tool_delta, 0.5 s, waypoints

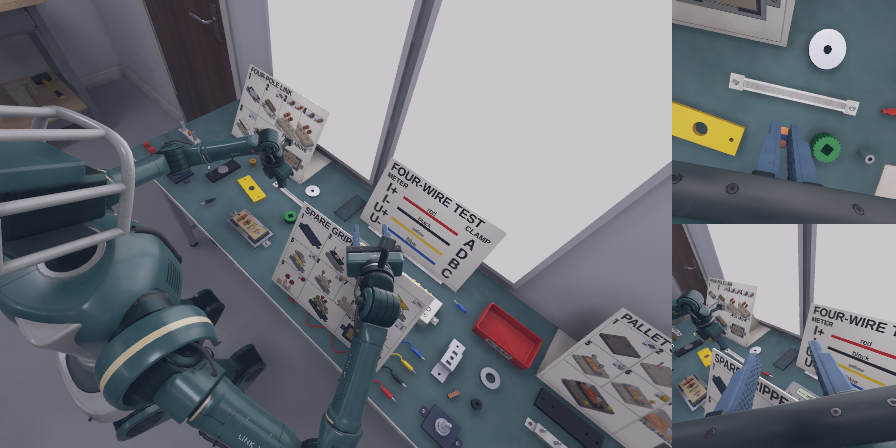R 132 590 405, 4 27 96, 99 -14 -1, 53. L -117 851 772, 12 99 12, 73 0 -68, 9. Base. Camera 953, 7 81 58, 100 -9 0

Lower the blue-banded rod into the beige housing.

R504525498496494502473 L358547485500535500491 B500500500
